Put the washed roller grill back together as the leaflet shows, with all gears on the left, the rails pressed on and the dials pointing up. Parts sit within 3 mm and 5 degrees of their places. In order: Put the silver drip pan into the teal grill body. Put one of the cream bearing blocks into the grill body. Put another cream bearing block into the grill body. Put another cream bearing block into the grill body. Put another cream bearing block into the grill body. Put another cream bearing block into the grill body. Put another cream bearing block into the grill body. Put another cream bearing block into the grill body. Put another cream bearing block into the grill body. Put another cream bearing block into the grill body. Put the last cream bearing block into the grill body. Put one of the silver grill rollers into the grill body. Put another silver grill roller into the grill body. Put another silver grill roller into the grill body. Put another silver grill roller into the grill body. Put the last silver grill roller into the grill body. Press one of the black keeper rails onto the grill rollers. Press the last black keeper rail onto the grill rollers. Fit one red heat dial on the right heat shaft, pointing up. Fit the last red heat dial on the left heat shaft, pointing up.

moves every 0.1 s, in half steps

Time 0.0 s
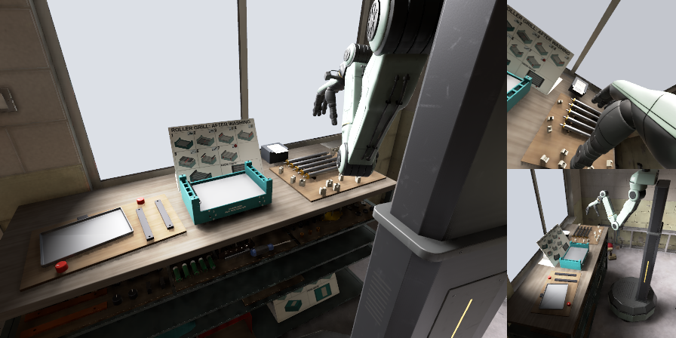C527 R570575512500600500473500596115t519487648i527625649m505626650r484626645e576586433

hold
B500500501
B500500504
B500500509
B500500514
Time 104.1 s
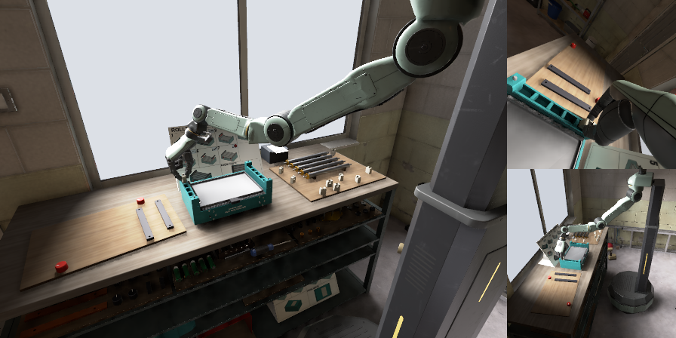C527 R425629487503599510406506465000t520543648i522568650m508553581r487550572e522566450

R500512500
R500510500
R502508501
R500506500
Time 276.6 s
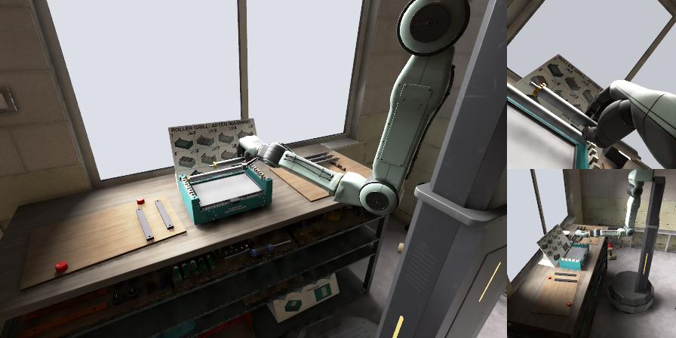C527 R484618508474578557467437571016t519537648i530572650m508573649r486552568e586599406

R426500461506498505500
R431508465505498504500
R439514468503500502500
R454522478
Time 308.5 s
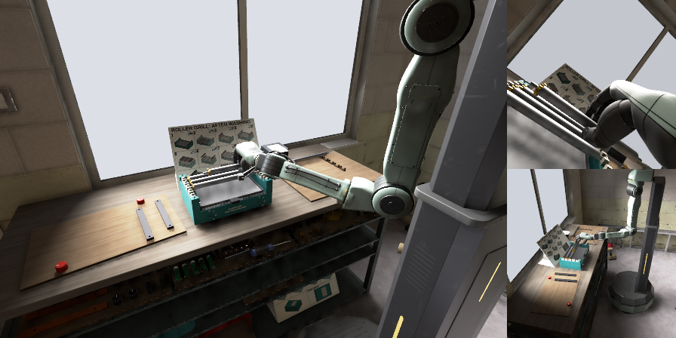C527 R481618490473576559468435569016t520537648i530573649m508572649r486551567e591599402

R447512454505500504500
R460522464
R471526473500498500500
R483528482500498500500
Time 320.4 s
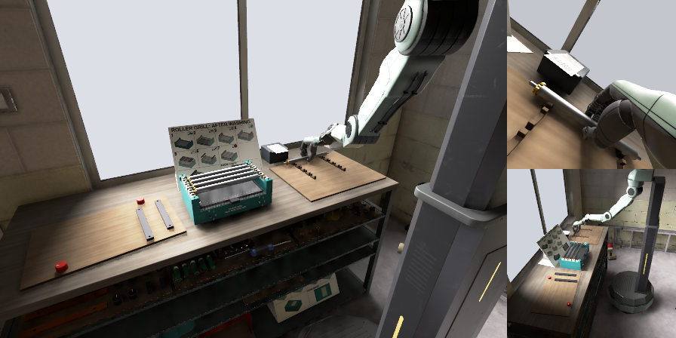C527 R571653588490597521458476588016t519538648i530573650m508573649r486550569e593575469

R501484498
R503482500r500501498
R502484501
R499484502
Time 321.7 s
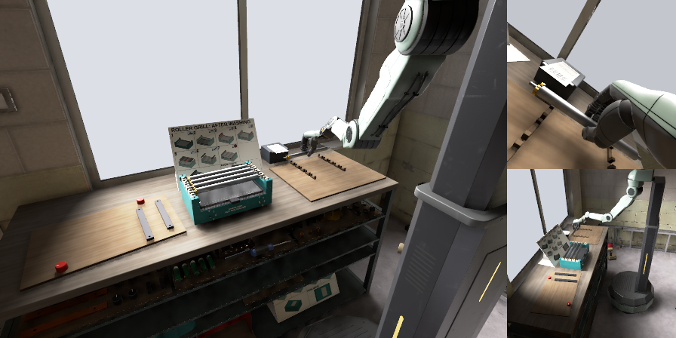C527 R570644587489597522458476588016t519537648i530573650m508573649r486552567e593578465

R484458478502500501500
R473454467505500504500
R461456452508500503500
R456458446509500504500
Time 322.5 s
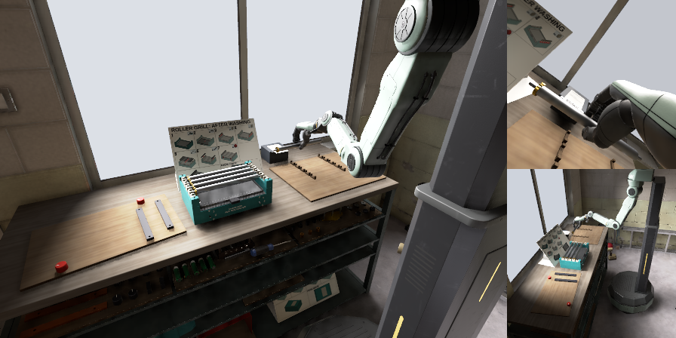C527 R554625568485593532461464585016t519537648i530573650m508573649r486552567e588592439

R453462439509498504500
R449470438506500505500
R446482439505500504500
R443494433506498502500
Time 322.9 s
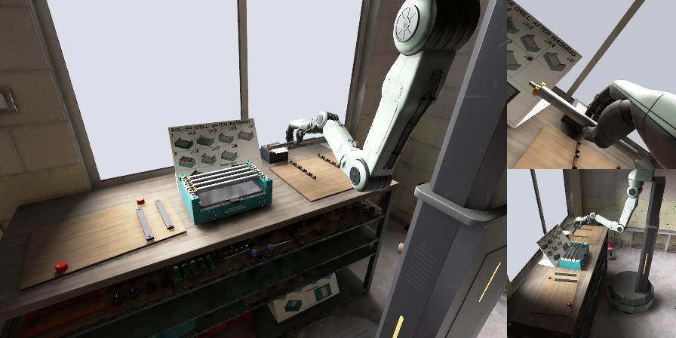C527 R543618554482591538462458582016t519537648i530573650m508573649r486552567e586596426

R442502431506498505500
R442502431506500505500
R444500432505500504500
R445500430505500504500
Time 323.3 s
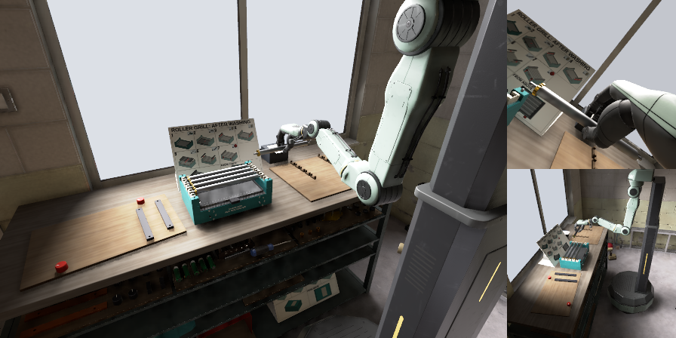C527 R530618538480589542463453580016t519537648i530573650m508573649r486552567e588599412

R443500429505498504500
R442500428505498504500
R441498429505500504500
R442496431506500502500
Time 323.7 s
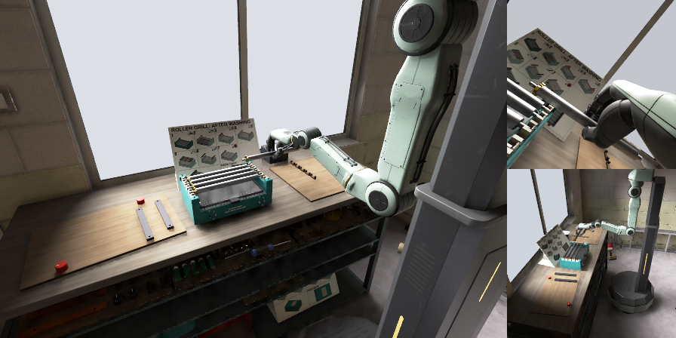C527 R517618522478586546464449578016t519537649i530572650m508573649r486552567e592599401

R444496432506498502500
R442500431505498504500
R439502431505500504500
R439504431505500504500
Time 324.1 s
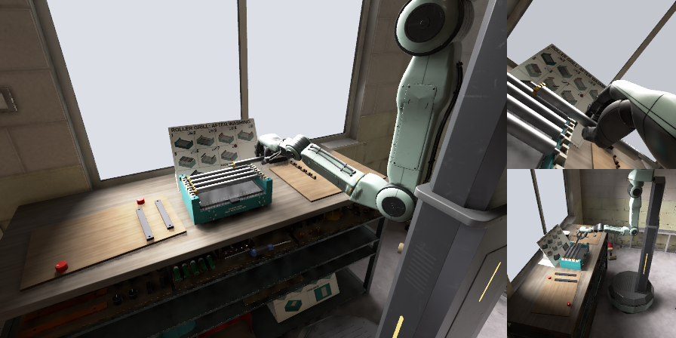C527 R504617507476583550465445576016t519537649i530572650m508573649r486552567e596599398

R438506433505498504500
R438506433505498504500
R439502435505498504500
R440500434505500504500
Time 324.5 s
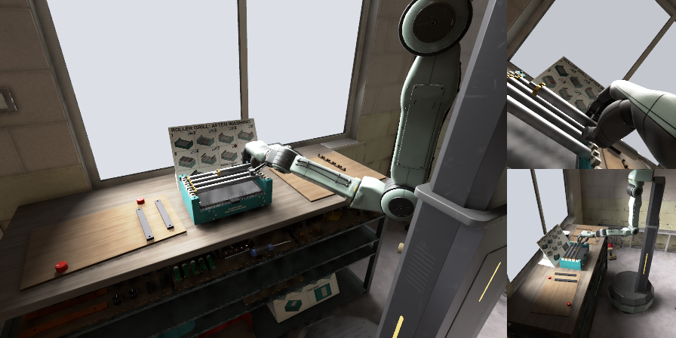C527 R491618492474580554466440573016t519537649i530572650m508573649r486552567e597599399

R441498432505500504500
R447504437503498502500
R457512444503498502500
R469520458
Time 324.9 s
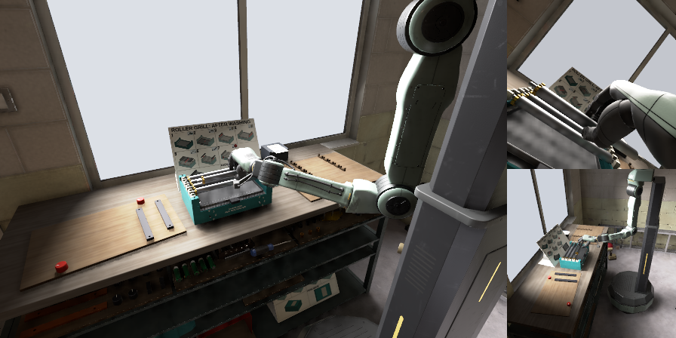C527 R479619478472577557467437570016t519537649i530572650m508573649r486552567e593599402

R478526473
R487526485
R493524492500500500500
R495518496
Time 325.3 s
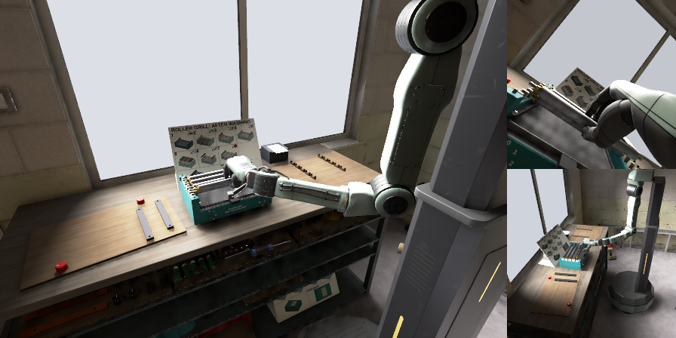C527 R475625474472577557468436570016t519537649i530572650m508573649r486552567e591599403

R498512499
R500506500
hold
hold
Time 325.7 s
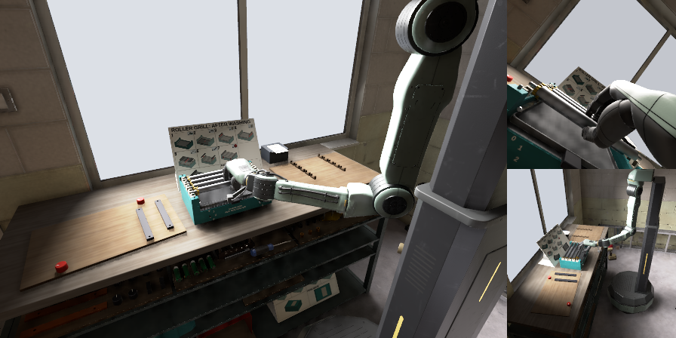C527 R475627473472577557468436570016t519537649i530572650m508573649r486552567e591599403

R501502498
R501504498
R501506498t501517495i500493498m499493498
R501508498
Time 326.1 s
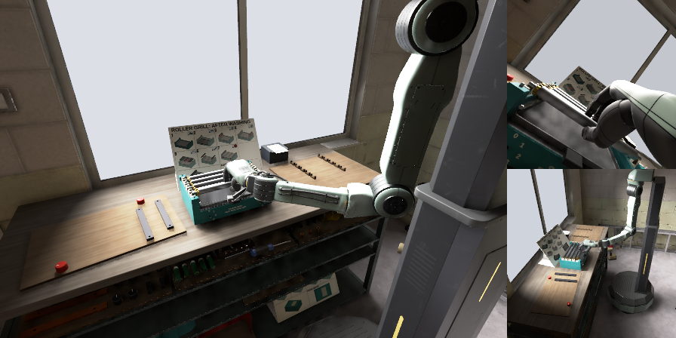C527 R475628473472577557468436570016t519537648i531572650m508573650r486552567e591599403

R500510500
R499510502
R500510500
R500510497
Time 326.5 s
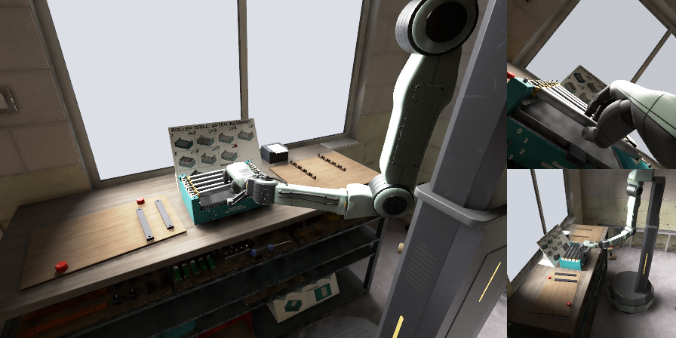C527 R475631473472577557467436570016t519537648i531572650m507573650r486552567e591599403

R500508497
R500504500
hold
hold
R500500500t501513496i499495498m500495498
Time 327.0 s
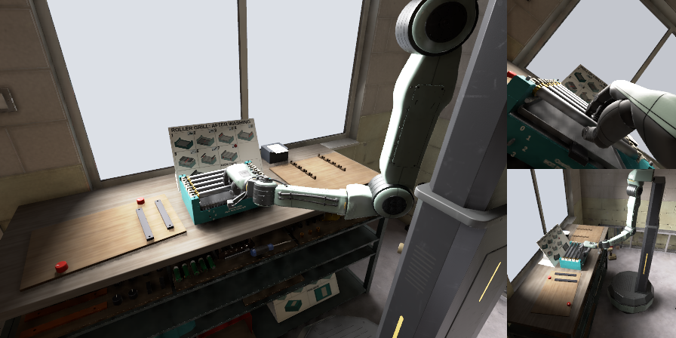C527 R475632473472577557468436570016t519537648i531572650m507573650r486552567e591599403

Rt500504499i500498499m500498499
Rt500499500i500501500m500501500
hold
Ri500501500m500501500
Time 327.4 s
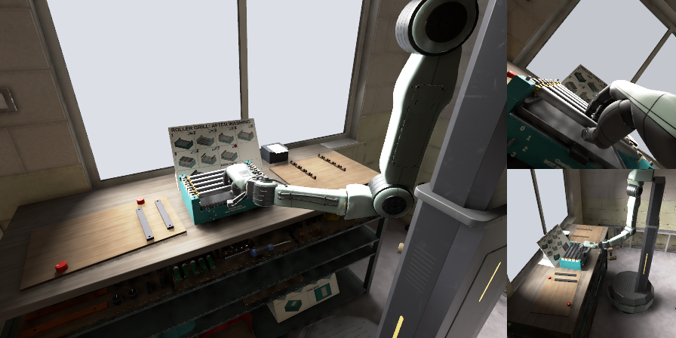C527 R475632473472577557468436570020t519535649i531574650m508574650r486552567e591599403

Rt500500499i500501500m500501500
Rt500498500i500503500m500503500
Rt500496500i500505500m500505500r500499504
Rr500498506
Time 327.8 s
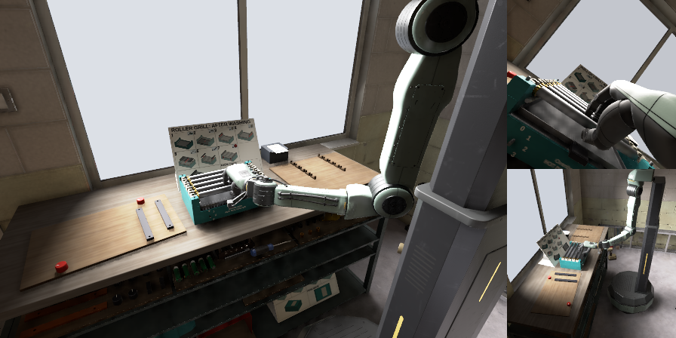C527 R475631473472577557468436570025t519533649i531577650m508577650r486551568e591599403

Rt500499500r500499507
Rr500499507
Ri499502500r500499506
Rt500501500r500499504
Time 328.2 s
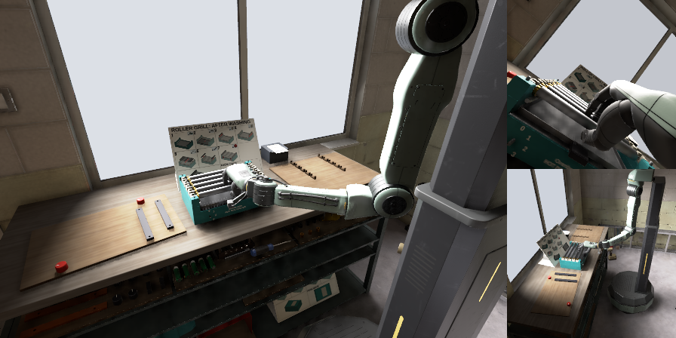C527 R475631473472577557467436570028t519532649i531579650m508579650r486549577e591599403

Rm501500500
Ri500501501r500500501
hold
R502496497
R506490492
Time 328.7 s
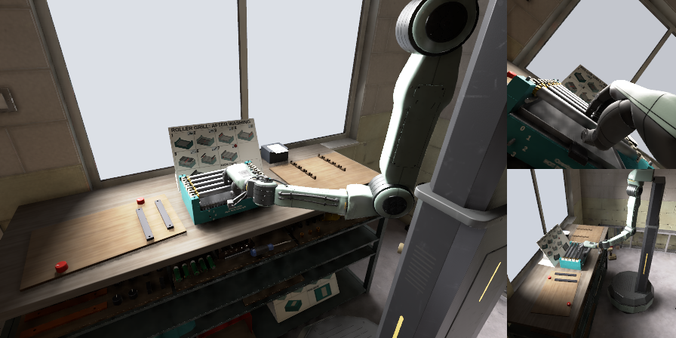C527 R475631473472577557468436570028t519533649i530580650m509579650r486549579e591599403

R507484488
R508476486
R508468486496504499500
R505460486490508497500i500499500
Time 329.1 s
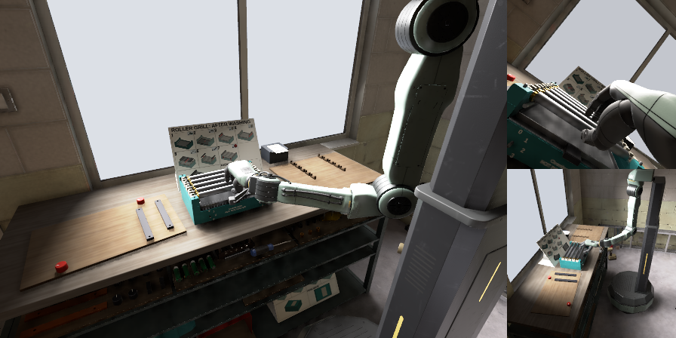C527 R477626470473578556468437571028t519533649i530580650m509579650r486549579e593599402

R504454491482514494500
R505448494477518490500
R503446492473518489500
R503448492474518491500
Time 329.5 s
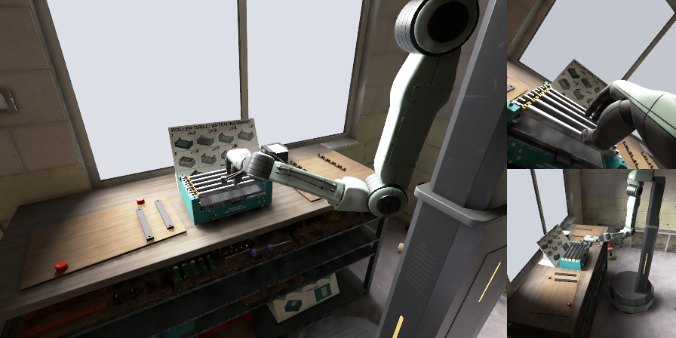C527 R479616467484588545474452584028t519533649i530579650m509579650r486549579e585599404

R502456494479514491500
R502468494485510493500
R501482496492506497500
hold
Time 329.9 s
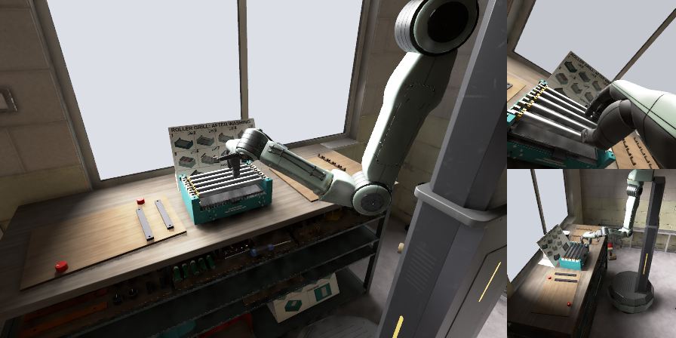C527 R480609466491593536479463591028t519533649i530579650m509579650r486549579e577598405

hold
hold
R500500503
B500500496
B500500490
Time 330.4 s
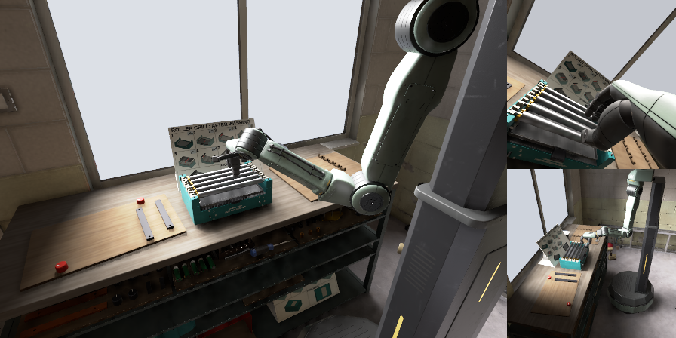C527 R480609466491593536480463591028t519533649i530579650m509579650r486549579e576598405

B500500485
B500500480
B500500476
R502500501 B500500471
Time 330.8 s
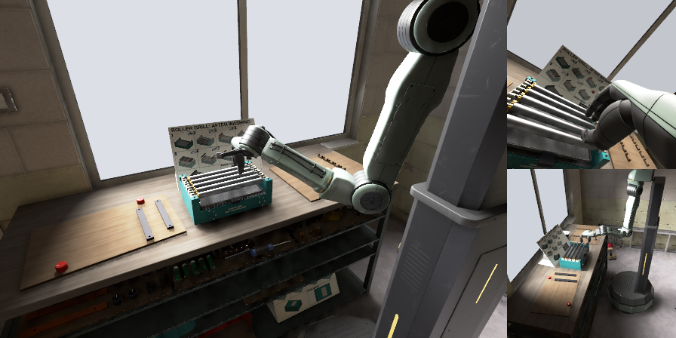C527 R485609473493593536485463592028t519533649i530579650m509579650r486549579e578598406

B500500466
B500500462
B500500459
B500500455
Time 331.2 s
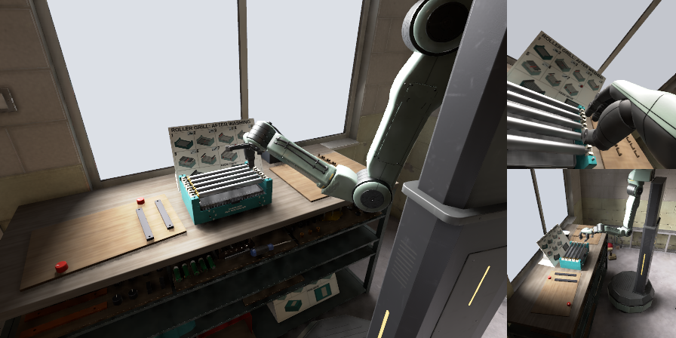C527 R497609486497593537496463593028t519533649i530579650m509579650r486549579e580598409

B500500451
B500500447
R502500501 B500500444
R502500501500502500500 B500500442
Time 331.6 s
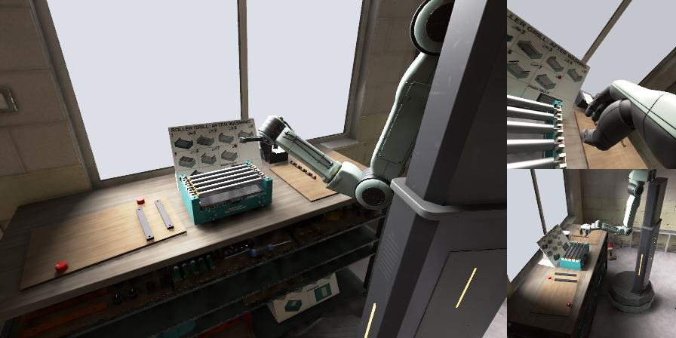C527 R515609501504593537511463592028t519533649i530579650m509579650r486549579e585598411

B500500439
B500500437
B500500435
B500500434
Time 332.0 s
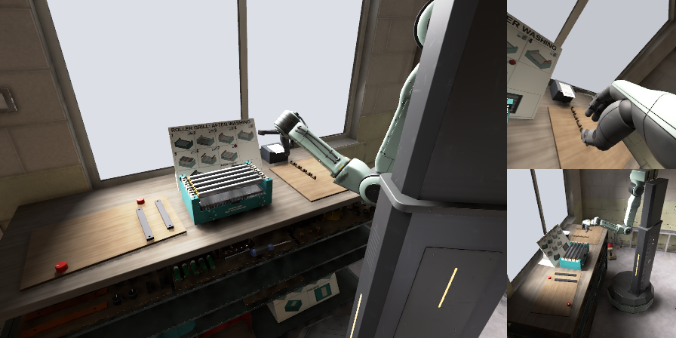C527 R539609515511593535530463588028t519533649i530579650m509579650r486549579e590598413

B500500433
B500500432
B500500431
B500500431
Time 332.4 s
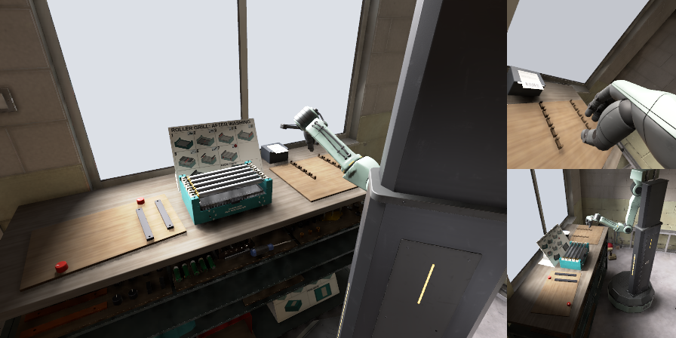C527 R568609525518593532548463580028t519533649i530579650m509579650r486549579e596598415

B500500432
B500500432
B500500433
B500500435
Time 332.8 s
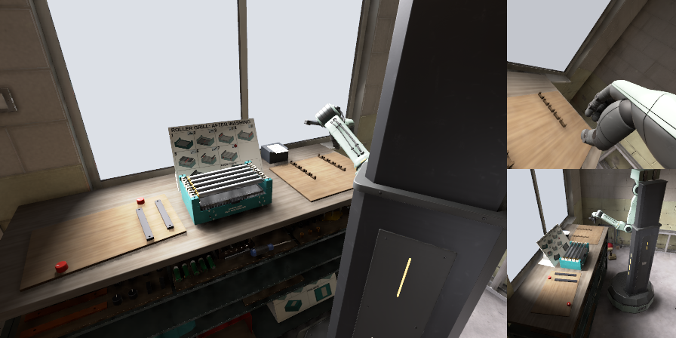C527 R599609528524593527564463568028t519533649i530579650m509579650r486549579e603598414

B500500437
B500500439
B500500441
B500500443
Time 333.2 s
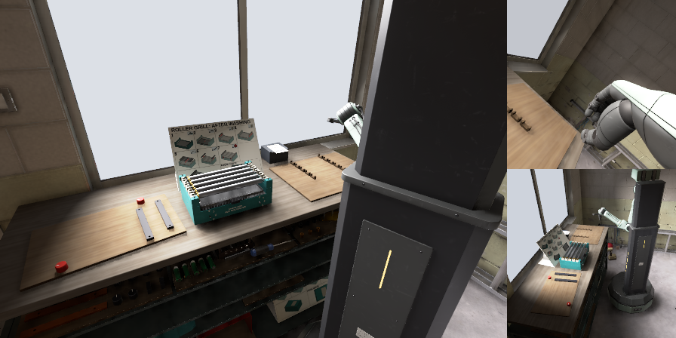C527 R626609525529593522575463554028t519533649i530579650m509579650r486549579e609598413

B500500446
B500500450
B500500453
B500500457
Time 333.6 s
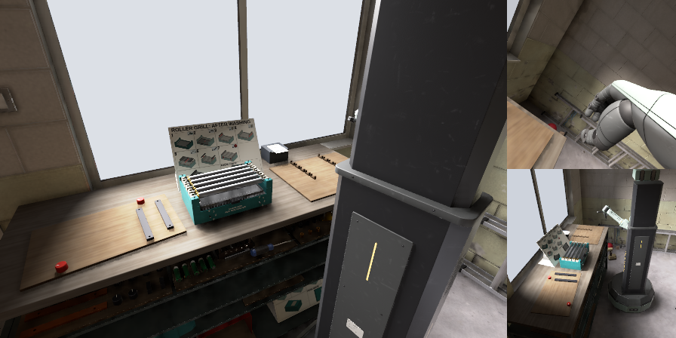C527 R648609519532593517583463542028t519533649i530579650m509579650r486549579e613598411

B500500461
B500500466
R499500501 B500500470
B500500474
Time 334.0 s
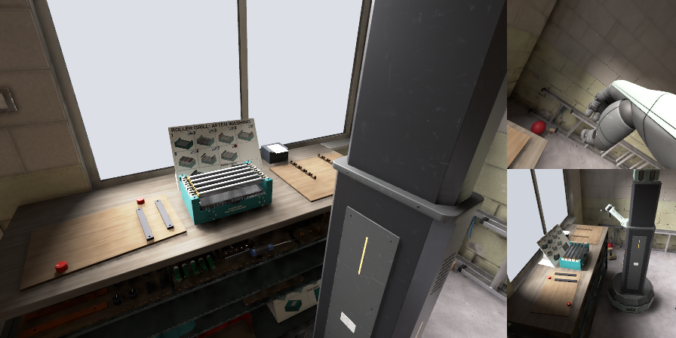C527 R663609513534593514587463532028t519533649i530579650m509579650r486549579e616598409

B500500479
B500500484
B500500489
B500500494
